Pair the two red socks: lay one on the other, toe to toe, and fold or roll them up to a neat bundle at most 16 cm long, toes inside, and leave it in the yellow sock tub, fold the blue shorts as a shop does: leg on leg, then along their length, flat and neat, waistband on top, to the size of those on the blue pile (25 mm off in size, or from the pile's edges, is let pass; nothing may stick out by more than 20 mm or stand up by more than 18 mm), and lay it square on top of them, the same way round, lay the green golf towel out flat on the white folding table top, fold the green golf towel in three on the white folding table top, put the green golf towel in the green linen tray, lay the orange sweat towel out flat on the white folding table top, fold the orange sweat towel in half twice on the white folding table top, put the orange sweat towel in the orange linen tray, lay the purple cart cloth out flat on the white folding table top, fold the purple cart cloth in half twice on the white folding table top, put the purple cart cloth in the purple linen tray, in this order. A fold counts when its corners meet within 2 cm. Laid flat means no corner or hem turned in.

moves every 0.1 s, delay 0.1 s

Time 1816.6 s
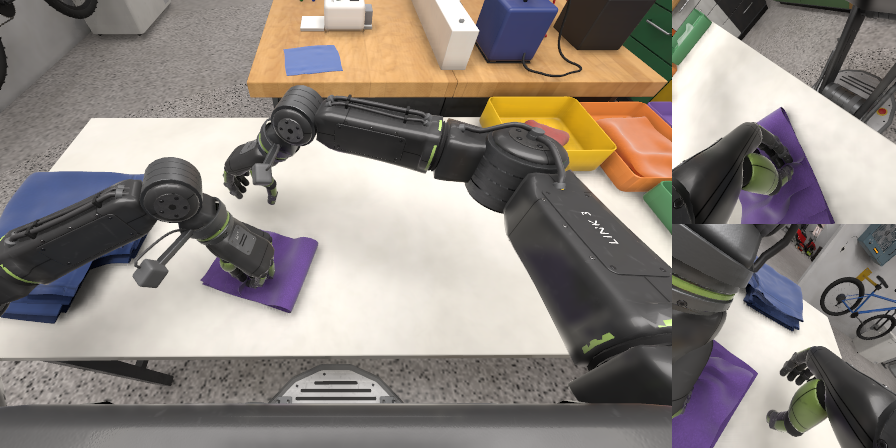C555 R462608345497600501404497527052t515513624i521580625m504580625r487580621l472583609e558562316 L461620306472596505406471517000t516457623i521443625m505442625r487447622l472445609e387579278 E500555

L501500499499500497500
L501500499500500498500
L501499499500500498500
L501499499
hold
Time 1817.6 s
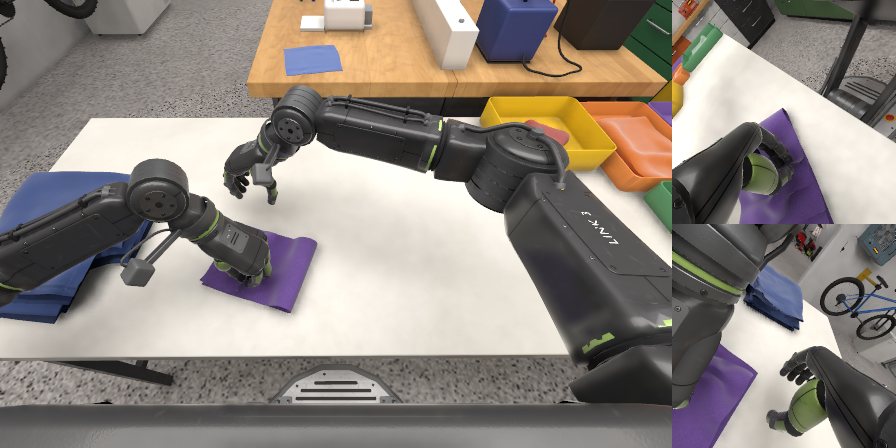C555 R462608345497600501404497527052t515513624i521580625m504580625r487580621l472583609e558562316 L460620306480598504404479518000t516457623i521443625m505442625r487447622l472445609e384578274 E500555

L496500501499501496500
L496501500499501496500
L497501500499501496500t501492497i499507498m500503499r500499500l500499500
L498501500499500496500t500503500i500500499m500499500r500494500l500494500
L498501500499500493500t499510501i500496500m499497500r500492500l500493500
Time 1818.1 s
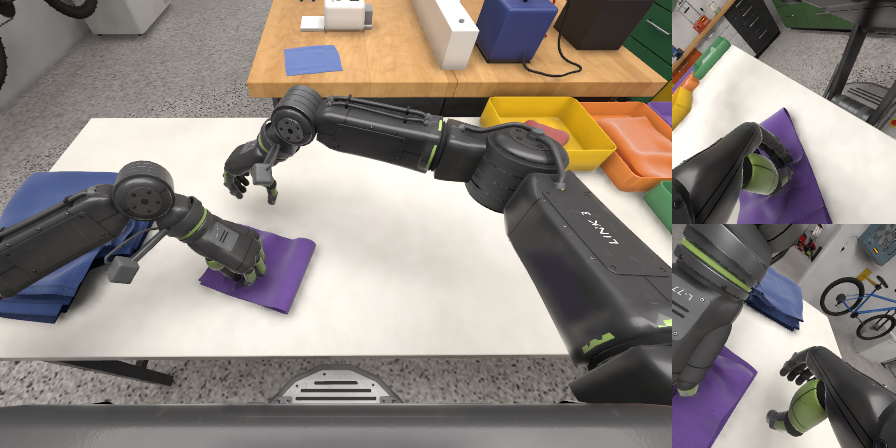C555 R462608345497600501404497527052t515513624i521580625m504580625r487580621l472583609e559562316 L458620306488599502403487520000t516457623i521443625m504442625r487447622l472444609e382577270 E500555

L496501500498500491500t499513502i500493501m499494501r500491499l499491500
L496500501499500493500i500492501r500493500l500493500
L497500500499500496500t500508501i500490501m500494501r500493500l500493500
L498500500500500498500i500491500
L499500500500500499500i500492501
